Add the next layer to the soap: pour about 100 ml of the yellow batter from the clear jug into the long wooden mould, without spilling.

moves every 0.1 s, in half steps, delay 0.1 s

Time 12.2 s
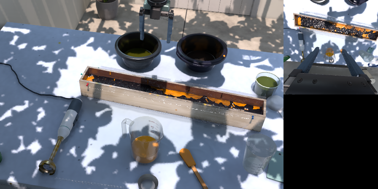C544 R512689505494600501598506482080e585643521

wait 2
R494504504501500503500
R485508509504500506500
R478514514509500510500e504506500
R469518521511500516500e504506500
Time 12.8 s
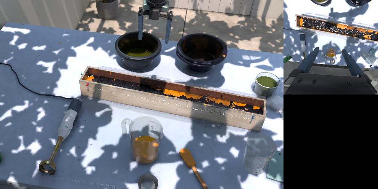C544 R509691506489599504598511482080e585644521

R460520526513500519500e504512500
R451522531518498523500e504514500
R444522537521496527500e504512500
R437518542524494530500e511520500
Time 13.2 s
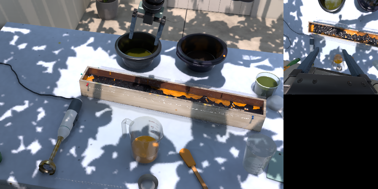C544 R499696513473595516595530486080e586647521

R431512546527492534500e509524500
R427508546529488537500e511524500
R424500543531482538500e514528502
R423490536535478540500e510530502
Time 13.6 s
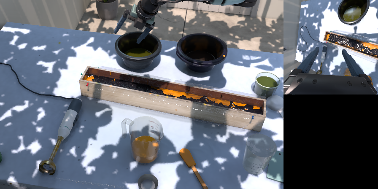C544 R483697523447578531583555504080e588652521

R422482527537474540500e514530504
R425476517537470540500e514526504
R431474502539464539500e511534505
R437472483540458538500e515534506
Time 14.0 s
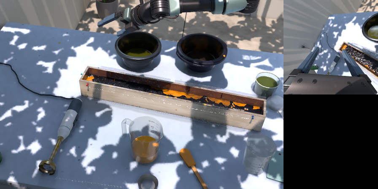C544 R467693526420548534559571539080e590659522

R445476467540454533500e512536508
R457484450542450529500e512534508
R469496436541446527500e514530508
R484510423539444522500e511532509
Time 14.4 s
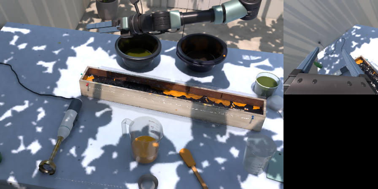C544 R458690516403520511521562576080e592666523

R499524414538442517500
R513540412536442512500
R526554413534442506500e509528510
R539566417534442502500e507528510
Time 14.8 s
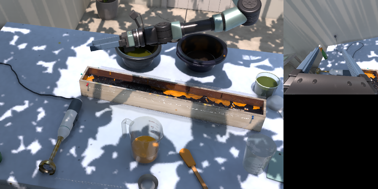C544 R461699498405513472479538590080e594673525

R550580426534444498500e505524509
R557592436536446494500e500524509
R563600447538446488500e495518507
R565606461540450485500e492514503
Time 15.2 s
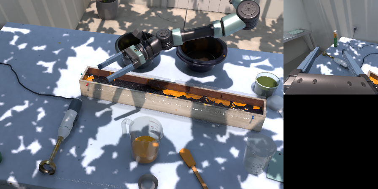C544 R474719484425530441443515581080e594678528

R564602478538456484500e490510502
R563596491534460482500e490510502
R560584498528466482500
R554572506524472485500
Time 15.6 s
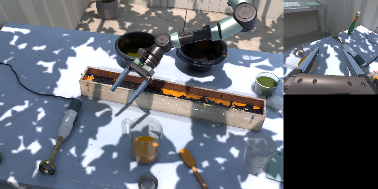C544 R488740482449554433422505563080e593681528

R546558510519478487500
R537546510516484488500
R525532507510488491500
R514516504504494495500
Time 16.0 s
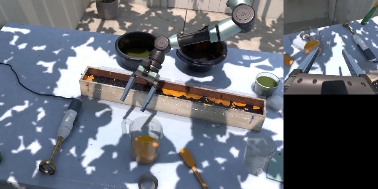C544 R496750484463566434415505552080e592682529

R505506502503498497500
hold
R500498500500500500500
hold
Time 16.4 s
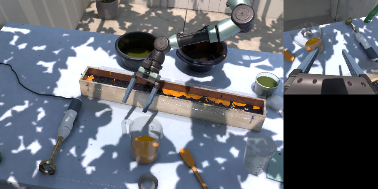C544 R497751484465567435414505552080e592682529

R500500500500500500460
R498500499500500500460
R498500499500500500460
R500500500500500500469
hold
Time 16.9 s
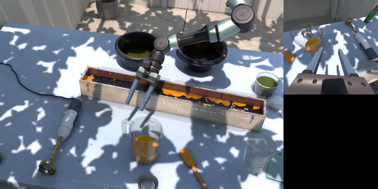C544 R497751484465567435414505551037e592682529

hold
hold
R497502497
R496506494
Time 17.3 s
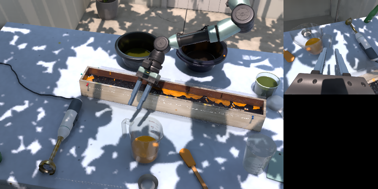C544 R497751484465567435414505551028e591682529

R494508493
R493510490
R491514485498500499500
R489518484
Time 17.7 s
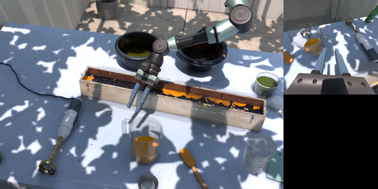C544 R495753481465567434414506551028e589683529

R486520483
R485522480
R484524477
R485524476499500497500
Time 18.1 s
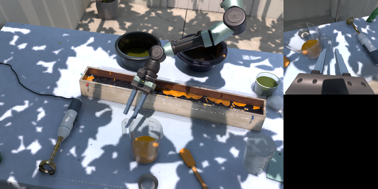C544 R492758477465567434414506551028e584685529

R485526476
R486528478
R487526479
R488524477498500499500
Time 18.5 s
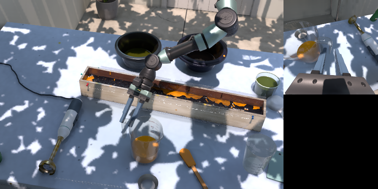C544 R488764472466567434415507552028e577687529

R489522480
R489518484
R490514487
R492512488
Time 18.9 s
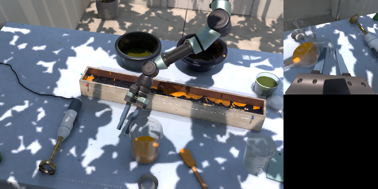C544 R486769468466567434415508551028e571688531

R494510493
R498508495
R497504497
hold
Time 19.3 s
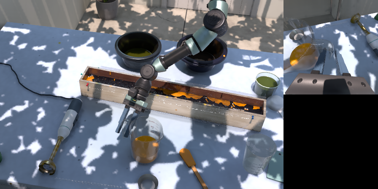C544 R485770467466567434415508552028e569689531

hold
hold
R501500498499500497472
hold
R500500500500500500500
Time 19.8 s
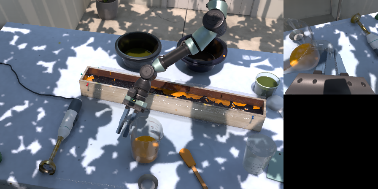C544 R485770466467567433415509551010e568689531

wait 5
R499498502
hold
R500494500
R500488500
R501480498
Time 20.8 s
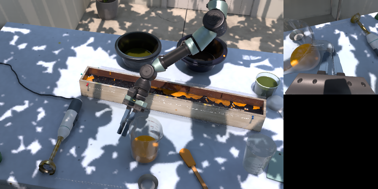C544 R485770467466567434415508552010e569688531

R503474499
R503470499
R502468501
R502470501
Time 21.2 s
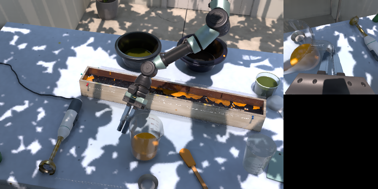C544 R485765467466567434415507551010e572686529

R501474498
R500480500
R500482500
R501488498497500497500
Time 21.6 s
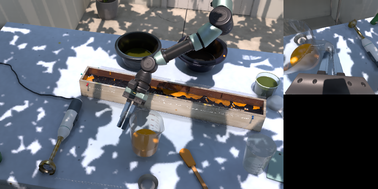C544 R485760467466567434415507551010e573683528

R501492498
hold
hold
hold
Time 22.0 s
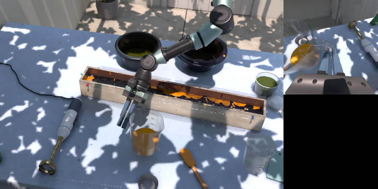C544 R485759466466567434415508551010e573683527

hold
R499496502
R500494500
R500490500
R500484500
R501480503
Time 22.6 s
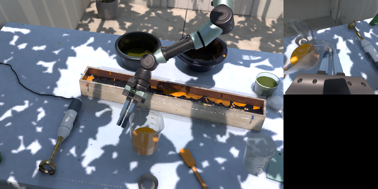C544 R485757467466567434415508552010e573682527

R499476506
R498472510497498497500
R494470513
R494468515498498499500
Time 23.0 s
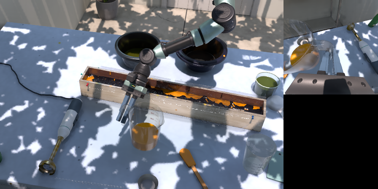C544 R484752469467567433414509550010e574679526

R494466519498498499500
R494466524499498497500
R492468527499496497500
R490468528
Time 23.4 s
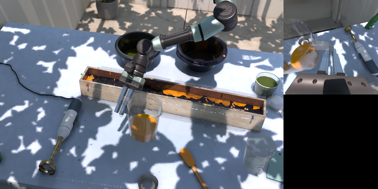C544 R483745473469567432413509548010e575677525

R487472534498496499500
R487476540498494499500
R486482546498494499500
R486484546500496500500
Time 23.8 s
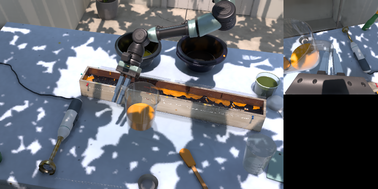C544 R480740482472567431411508545010e573677525

R485488548500494500500
R484488552501494503500
R479486556502494505500
R479484556503492508500
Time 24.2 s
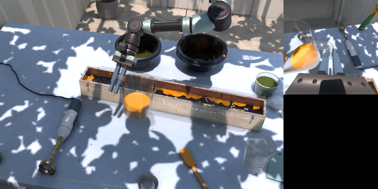C544 R476737494472567431409504540010e569679526

R479484558503492508500
R479484558504494511500
R476480559505494513500
R476478555506492516500
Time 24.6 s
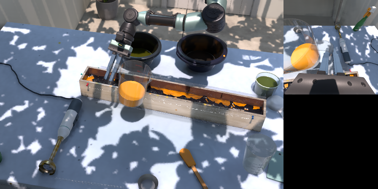C544 R471734507470567432407493535010e565682528

R478478554505494518500
R479474552505494518500e488510508
R479472552507494518500e488510508
R481472548508494521500e491514509
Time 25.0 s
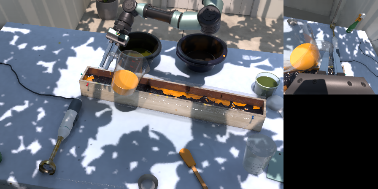C544 R466729518463566435407477529010e562685530

R482474545507494523500e498518510
R486476542505494522500e498518510
R490476537505494522500e502518510
R492478534506496520500e505518509
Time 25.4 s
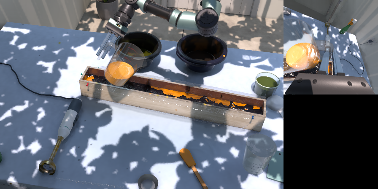C544 R462724528454562436412458523010e561690533

R496482529506496520500e509518509
R500486524506496520500e514518508
R504492521504496519500e518520508
R503496517503498517500e518518508
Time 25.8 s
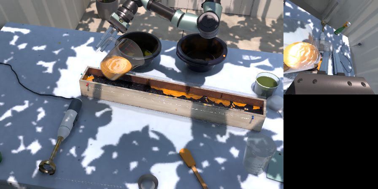C544 R461721533445556438420442518010e564694535

R504500511504498515500e523518508
R506504507504498515500e523514508
R508508506504498511500
R507506503503498508500
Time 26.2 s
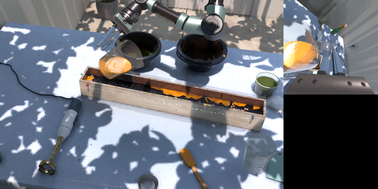C544 R462722535440551439428433515010e569698537

R505506502501500507500
R504506500502500505500
R504506500501500503500
R504504500499500502500
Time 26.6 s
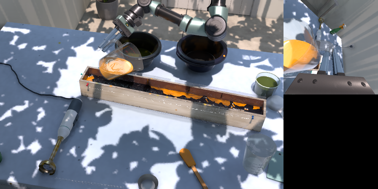C544 R463724535437549440431429514010e572699538

R502502501
R502500501500500500500
hold
hold
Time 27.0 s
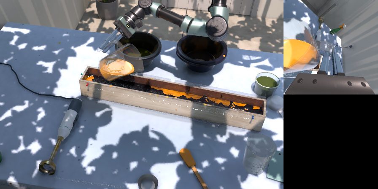C544 R464725535437548440432428514010e573700538

hold
hold
hold
R500498500500500500500
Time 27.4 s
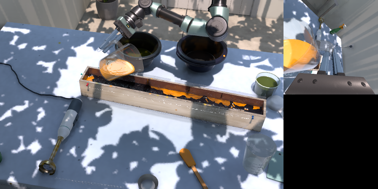C544 R464724535437548440432428514010e573700538

hold
hold
R502498501
hold
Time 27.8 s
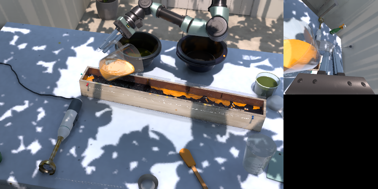C544 R463724535436548440432428514010e573700538

hold
hold
hold
hold
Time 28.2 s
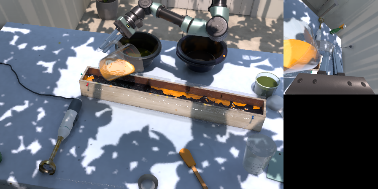C544 R463724535436548440432428514010e573700539

hold
hold
hold
hold
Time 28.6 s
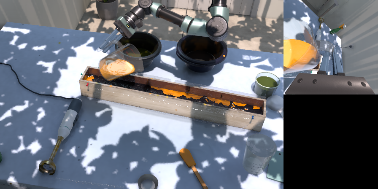C544 R463724535436548440432428514010e573700538

hold
hold
hold
hold
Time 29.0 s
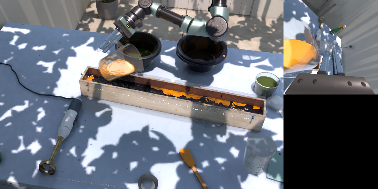C544 R463724535436548440432428514010e573700538

hold
hold
hold
hold
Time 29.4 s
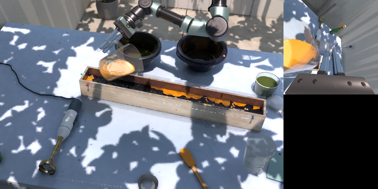C544 R463724535436548440432428514010e573700538

hold
hold
hold
hold
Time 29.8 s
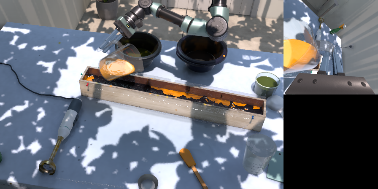C544 R463724535436548440432428514010e573700538

hold
hold
hold
hold
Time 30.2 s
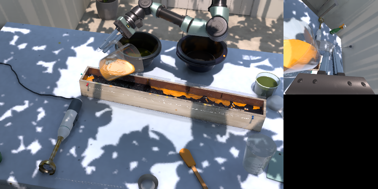C544 R463724535436548440432428514010e573700538

R502498501500500500500
hold
R502498501499500502500
R504498502501500503500
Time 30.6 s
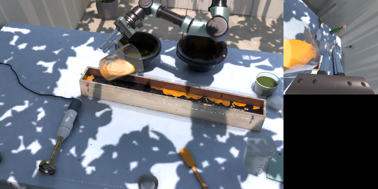C544 R464724535436548440433427514010e574700539

R504498500
R504498500499500502500
R504498502499500502500
R504498502501500503500
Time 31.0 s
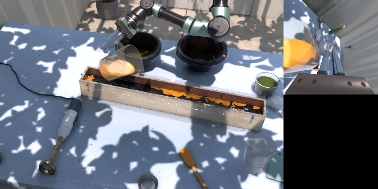C544 R464724535435547440435425513010e575700539

R504498500501500503500
R504498500500500504500
R504498502500500504500
R505498502501500503500
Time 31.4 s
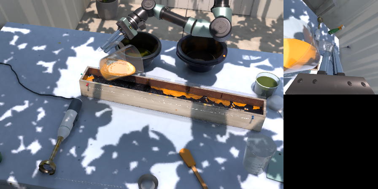C544 R465724535433545441438423513010e577701539

R506496501501500503500
R505496498501500503500
R504498500500500504500
R504498500500500504500
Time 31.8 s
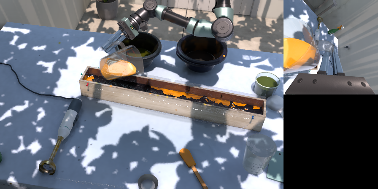C544 R466724535432543441440421512010e580701540

R504496500501500503500
R504496500501500503500
R504498500501500503500
R502498501501500503500
